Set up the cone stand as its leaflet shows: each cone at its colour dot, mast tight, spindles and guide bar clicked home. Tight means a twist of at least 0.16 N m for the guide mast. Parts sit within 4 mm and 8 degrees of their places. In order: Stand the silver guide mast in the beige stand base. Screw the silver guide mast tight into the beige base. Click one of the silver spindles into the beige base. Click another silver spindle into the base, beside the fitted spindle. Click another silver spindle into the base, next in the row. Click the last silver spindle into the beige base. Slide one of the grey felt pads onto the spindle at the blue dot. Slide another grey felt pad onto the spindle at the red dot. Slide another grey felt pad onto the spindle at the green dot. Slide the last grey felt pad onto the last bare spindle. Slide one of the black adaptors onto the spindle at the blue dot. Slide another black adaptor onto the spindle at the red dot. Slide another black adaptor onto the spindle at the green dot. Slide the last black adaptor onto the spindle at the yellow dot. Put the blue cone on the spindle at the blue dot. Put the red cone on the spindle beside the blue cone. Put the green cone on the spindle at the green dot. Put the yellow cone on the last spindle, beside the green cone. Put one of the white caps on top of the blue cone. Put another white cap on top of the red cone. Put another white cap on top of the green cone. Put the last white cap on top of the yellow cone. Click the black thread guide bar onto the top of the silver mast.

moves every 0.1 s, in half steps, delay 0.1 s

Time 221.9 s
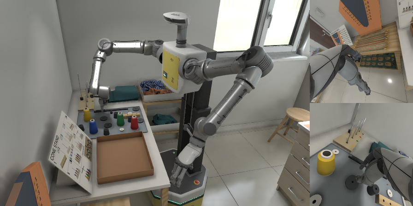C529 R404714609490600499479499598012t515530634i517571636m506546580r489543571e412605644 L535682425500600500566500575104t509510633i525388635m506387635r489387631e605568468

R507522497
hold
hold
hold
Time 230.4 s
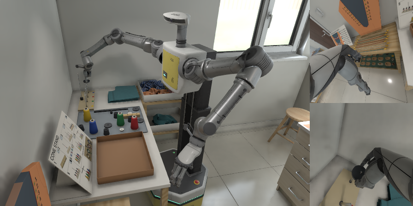C529 R346699710485599497478500598032t513518634i517584635m507548573r489545565e428597699 L534682425500600500566500575104t509510633i525388635m506387635r489387631e605568467

R506542501497500517500
R504544500496500514500
R504542500496500514500
R504544500497500512500
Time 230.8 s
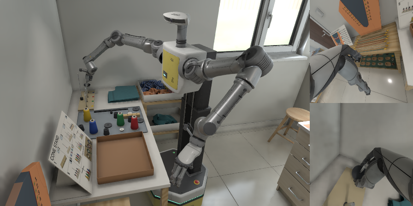C529 R346707710474597494478500598032t513518634i517584635m507548573r489545565e427601699 L535682425500600500566500575104t509510633i525388635m506387635r489387631e605568467

R504552500499500509500
R503560502
R502554501
R502540501499500502500e488536478
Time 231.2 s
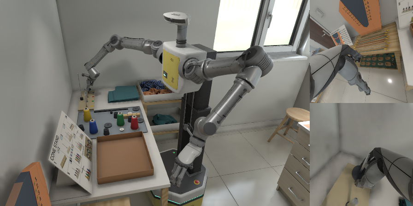C529 R347721710467594493478500598032t513518634i517584635m507548573r489545565e425609696 L535682425500600500566500575104t509510633i525388635m506387635r489387631e605568467

R503520499
R503502499
Rt500504499i500495500
hold
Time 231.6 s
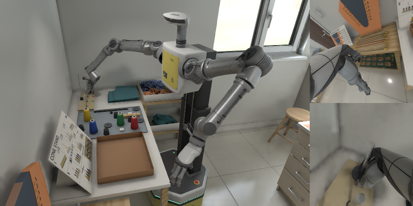C529 R347726710467594492478500598032t513518634i517584635m507548573r489545565e424613694 L534682425500600500566500575104t509510633i525388635m506387635r489387631e605568468

Rt500503500i500497500
Rt500501500i500499500
R504498500t500500501i500501500
Rt500499500i500501500
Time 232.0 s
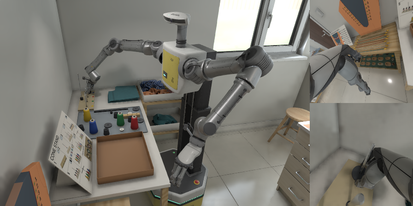C529 R347726710467594492478500598032t513517634i516584635m507548573r489545565e424613694 L534682425500600500566500575104t509510633i525388635m506387635r489387631e605568468

R509494501i500501500
R529482499t500498500i500501500
R549472490t499497500i500503500e519462533
R558474460501500498500t499496500i500505500e515466526
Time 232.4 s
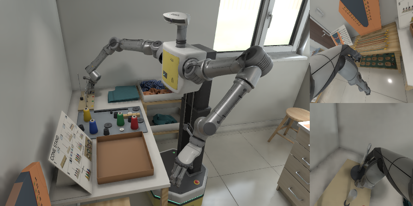C529 R349725710467594492478500598034t513516634i516586636m507548573r489545565e425610695 L534682425500600500566500575104t509510633i525388635m506387635r489387631e605568468

R558480430500500496500t499496500i500503500m500500502r500499502
R553488411501500494500m500500504r500499504
R550494404501500494500m500500505r500499505
R549496403501500494500m500500505
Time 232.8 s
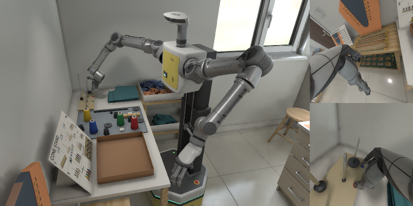C529 R362720697469595493478500598041t512512634i516590636m507547575r489544567e426603698 L535682425500600500566500575104t509510633i525388635m506387635r489387631e605568467

R549496406501500494500
R549496406500500493500r500500501e476498455
R549496406500500493500
R549496403501500494500
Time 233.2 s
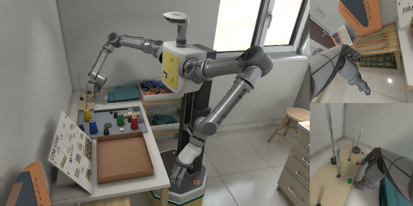C529 R372719676472596494478500598041t512511634i516590636m507547580r489544570e423601691 L535682425500600500566500575104t509510633i525388635m506387635r489387631e605568467

R550496404503500492500
R549496406
R549496406500500493500
R548496407500500493500e478512430
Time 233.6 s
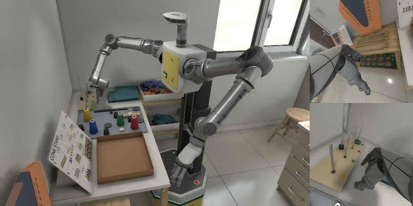C529 R383718655476597495478500598041t512511634i516590636m507547580r489544571e418603680 L535682425500600500566500575104t509510633i525388635m506387635r489387631e605568467

R547496406501500494500
R547496406501500494500
R548496407501500494500
R548496407500500496500
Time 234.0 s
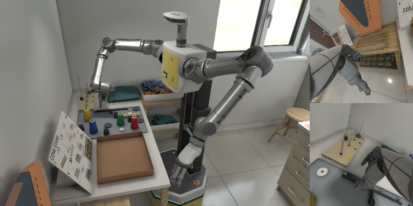C529 R394718634481598496478499598041t512511634i516590636m507547580r489544571e414605665 L535682425500600500566500575104t509510633i525388635m506387635r489387631e604568467

R550496409499500494500
R548496407500500493500
R548496407501500494500
R547496409500500496500
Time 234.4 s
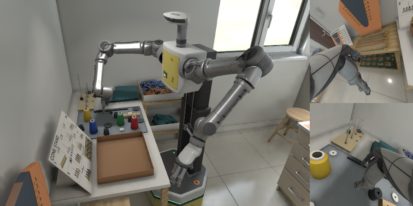C529 R403717615484599497478500598041t512511634i516590636m507547580r489544571e412609649 L535682425500600500566500575104t509510633i525388635m506387635r489387631e605568467

R547494409499500494500e509516418
R546496415499500494500e512508416
R539498426500500496500e514506424
R525510449e514518443
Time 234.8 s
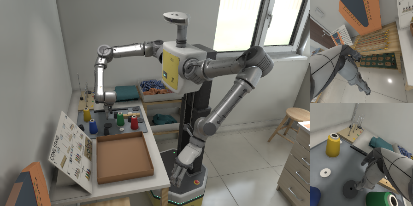C529 R415716592488599498478500598041t512511634i516590636m507547580r489544571e414613630 L535682425500600500566500575104t509510633i525388635m506387635r489387631e605568468

R512522472
R505518492498498499500
hold
hold
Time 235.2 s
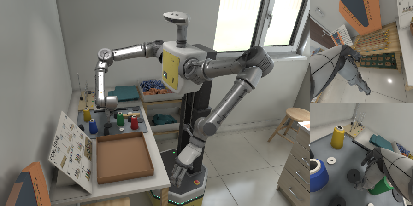C529 R419719584490599498478499598041t512511634i516590636m507547580r489544571e416616622 L535682425500600500566500575104t509510633i525388635m506387635r489387631e605568468

hold
hold
hold
hold
hold
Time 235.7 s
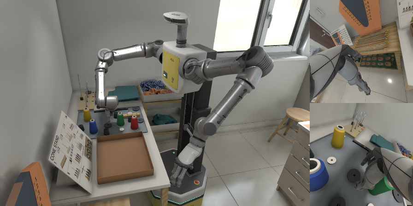C529 R419719584490599498478500597041t512511634i516590636m507547580r489544571e416616622 L535682425500600500566500575104t509510633i525388635m506387635r489387631e605568468

hold
hold
R498500503
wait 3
R498522503i500498500
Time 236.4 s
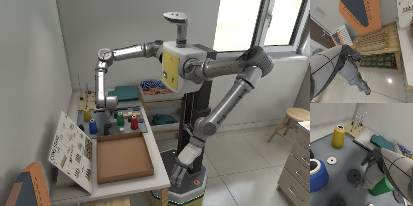C529 R418720584490599498478500597041t512511634i516590636m507547580r489544571e416616622 L535682425500600500566500575104t509510633i525388635m506387635r489387631e605568468

R492548505t500501500
R493550503
R496540502
R499522502t500501500
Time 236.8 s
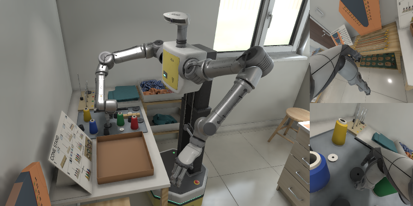C529 R417728585490599498478499598040t512512634i516588636m507547580r489544571e417622621 L535682425500600500566500575104t509510633i525388635m506387635r489387631e605568468

hold
Ri500496500
Ri500495500m500500497r500500498
Rt500503499i501494499r500500497
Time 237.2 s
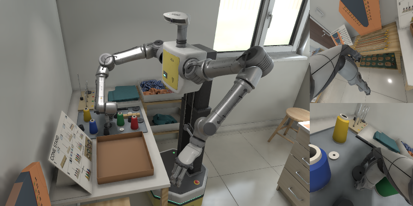C529 R417730585490599498478500598039t512512634i516587636m507547580r489544571e418624621 L535682425500600500566500575104t509510633i525388635m506387635r489387631e605568468

Rt500509499i501490499m500500497r500500497
Rt501514498i501487498m500500497r500500497
Rt501513499i501487498m500500497r500500497
Rt501514499i501487498m500500497r500500497
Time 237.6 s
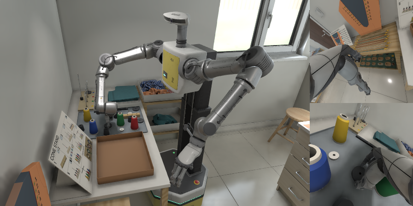C529 R417731585490599498478500598034t513515634i517581635m507547576r489544567e418624621 L535682425500600500566500575104t509510633i525388635m506387635r489387631e605568468

Rt500512499i500489498m500500497r500501497
Rt500509499i500492499m500500497r500501497
Rt500506500i500494500m500500497r500501497
Rt500504500i501496500r500501498
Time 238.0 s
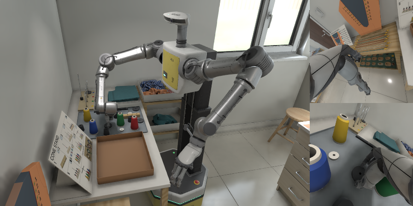C529 R417730585490599498478500597033t513515634i516581635m507548572r489545563e418624621 L535682425500600500566500575104t509510633i525388635m506387635r489387631e605568468

R501496503t500503500i501497500m500501500r500500501
R501478503t500504499m500500502r500500502
R497458508t500504499i500496499r500499503
R483452532t500504499m500499502
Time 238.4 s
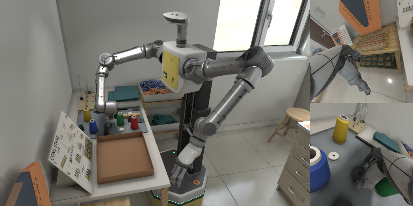C529 R417729585490599498478500597034t513514634i517582636m507548571r489545563e418623621 L535682425500600500566500575104t509510633i525388635m506387635r489387631e605568468

R465458560
R454462577
R448464583t499505500
R450464584
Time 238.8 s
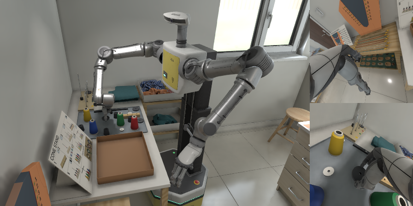C529 R410719596490599498478500597034t513514633i516581635m507547573r489544565e414613633 L535682425500600500566500575104t509510633i525388635m506387635r489387631e605568468

R451466583t499504500
R451464583t499504500
R450464584t499504500
R450464584t499505500
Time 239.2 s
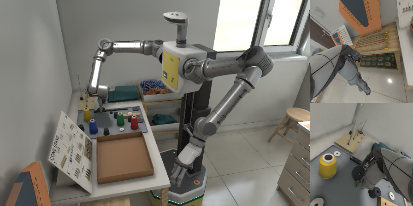C529 R399711614490599498478500597034t513514634i516581635m507547573r489544565e412604651 L535682425500600500566500575104t509510633i525388635m506387635r489387631e605568468

R450466584t499505500
R450464584t499505500
R450464584t499504500e517464560
R451464583t499504500
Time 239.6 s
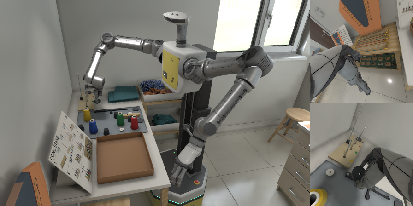C529 R389705630490599498478500597034t513514634i516581635m507547573r489544565e415596668 L535682425500600500566500575104t509510633i525388635m506387635r489387631e605568467

R450464584t499504499
R450464584500502500500t499505499
R450466584t499505499
R450466584t499504500
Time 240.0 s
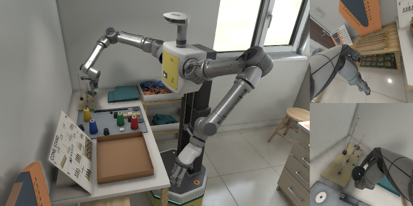C529 R376696650490600498478500598034t513514634i516581635m507547573r489544565e420590681 L535682425500600500566500575104t509510633i525388635m506387635r489387631e605568468

R450464584t499504500
R451464583t499504500
R451464583t499505500
R450464584t499505500e516488524
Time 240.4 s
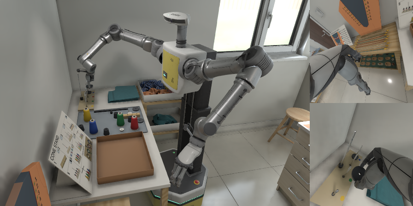C529 R364689668491600497478501598034t513514634i516581635m507547573r489544565e425587692 L535682425500600500566500575104t509510633i525388635m506387635r489387631e605568468

R451470583t499504500
R458494571t499504499
R467522557t499504499
R482536533t499504499
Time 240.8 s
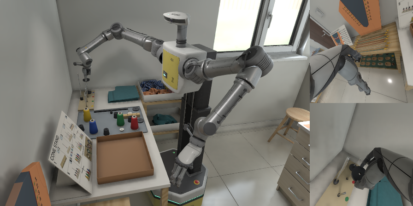C529 R354684686491600497478501598034t513514634i516581635m507547573r489544565e428586697 L535682425500600500566500575104t509510633i525388635m506387635r489387631e605568467

R494538513t498504500
R501524503t498504500
Rt498504500
Rt498505500
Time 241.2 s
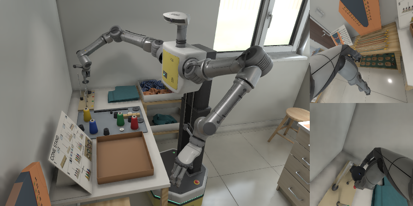C529 R350691690490600497478500598034t513514634i516581635m507547573r489545565e426591696 L534682425500600500566500575104t509510633i525388635m506387635r489387631e605568467

Rt498505500i501496500
Rt498505499
Rt498505499
Rt498504499
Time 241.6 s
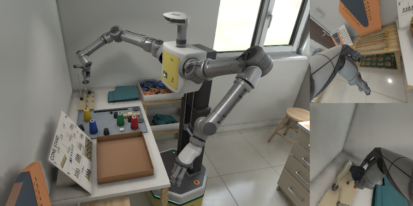C529 R351691690490599498478500598034t513514634i517581635m507547573r489545565e426591696 L535682425500600500566500575104t509510633i525388635m506387635r489387631e605568467

Rt498504500
Rt498504500
Rt498504500
R503498499t498505500
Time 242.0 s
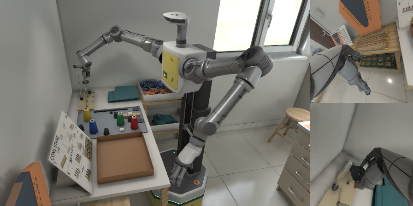C529 R351691690490599498478500598034t513514634i517581635m507547573r489545565e426591696 L535682425500600500566500575104t509510633i525388635m506387635r489387631e605568467

Rt498505499
Rt498505499
Rt498505499
Rt498504500
